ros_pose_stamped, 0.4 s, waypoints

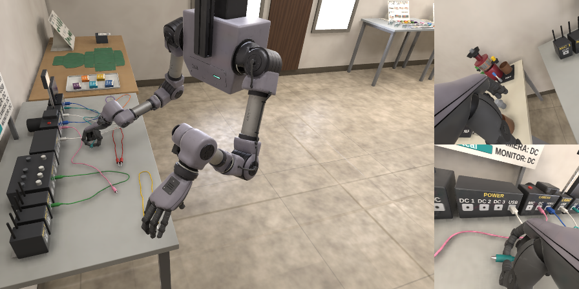R 405 -445 19, 28 21 -94, 46 -88 -6, 1, tips 14 34 108, 22 54 109, 5 45 63, -12 43 56, -28 40 51. L 522 322 262, 0 0 -100, -100 0 0, 96, tips 15 12 123, 26 -106 124, 5 -106 125, -16 -106 122, -40 -102 103. Base. Camera 837 792 897, -60 -56 -57, -71 70 6
right_pose: {position: {x: 0.4046, y: -0.4453, z: 0.0194}, orientation: {x: -0.957, y: -0.231, z: -0.161, w: 0.069}}
right_gripper: {position: 0.0005}
right_thumb: {thumb_x: 0.0142, thumb_y: 0.0342, thumb_z: 0.1081}
right_index: {index_x: 0.0215, index_y: 0.0542, index_z: 0.1093}
right_middle: {middle_x: 0.0050, middle_y: 0.0452, middle_z: 0.0631}
right_ring: {ring_x: -0.0118, ring_y: 0.0428, ring_z: 0.0560}
right_little: {little_x: -0.0277, little_y: 0.0402, little_z: 0.0513}
left_pose: {position: {x: 0.5217, y: 0.3215, z: 0.2622}, orientation: {x: 0.707, y: -0.707, z: 0.000, w: 0.000}}
left_gripper: {position: 0.0960}
left_thumb: {thumb_x: 0.0151, thumb_y: 0.0120, thumb_z: 0.1231}
left_index: {index_x: 0.0259, index_y: -0.1055, index_z: 0.1244}
left_middle: {middle_x: 0.0050, middle_y: -0.1063, middle_z: 0.1253}
left_ring: {ring_x: -0.0161, ring_y: -0.1063, ring_z: 0.1217}
left_little: {little_x: -0.0397, little_y: -0.1021, little_z: 0.1031}
base: {forward: 0.0000, left: 0.0000, turn_left: 0.000}

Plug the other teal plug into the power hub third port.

right_pose: {position: {x: 0.4046, y: -0.4453, z: 0.0214}, orientation: {x: -0.959, y: -0.222, z: -0.161, w: 0.072}}
right_gripper: {position: 0.0000}
right_thumb: {thumb_x: 0.0163, thumb_y: 0.0433, thumb_z: 0.1038}
right_index: {index_x: 0.0205, index_y: 0.0461, index_z: 0.1049}
right_middle: {middle_x: 0.0050, middle_y: 0.0453, middle_z: 0.0632}
right_ring: {ring_x: -0.0116, ring_y: 0.0427, ring_z: 0.0567}
right_little: {little_x: -0.0274, little_y: 0.0397, little_z: 0.0517}
left_pose: {position: {x: 0.5216, y: 0.3216, z: 0.2618}, orientation: {x: 0.707, y: -0.707, z: 0.000, w: 0.000}}
left_thumb: {thumb_x: 0.0150, thumb_y: 0.0120, thumb_z: 0.1231}
left_index: {index_x: 0.0259, index_y: -0.1054, index_z: 0.1244}
left_middle: {middle_x: 0.0050, middle_y: -0.1062, middle_z: 0.1253}
left_little: {little_x: -0.0397, little_y: -0.1020, little_z: 0.1032}
base: {forward: -0.0002, left: -0.0005, turn_left: 0.000}
